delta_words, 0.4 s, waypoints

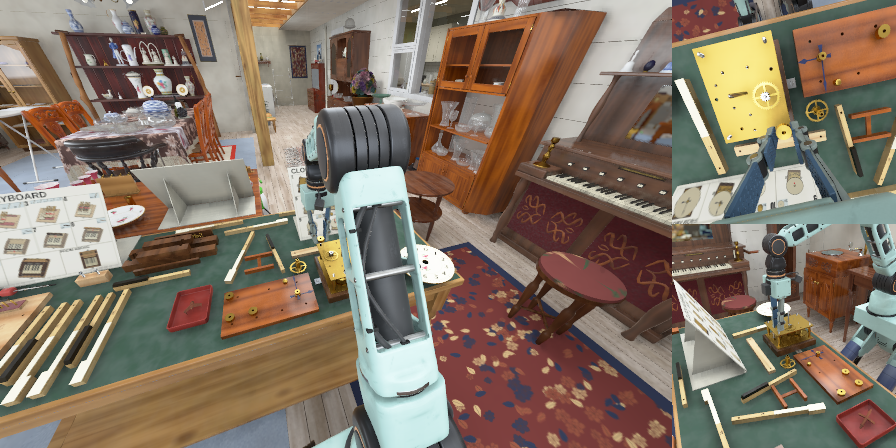R -52 465 587, 0 100 0, -93 0 -37, 25. Base. Camera 603, 0 58 81, 100 0 0

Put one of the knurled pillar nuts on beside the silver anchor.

R right 1 down 4 close 11 B500500500
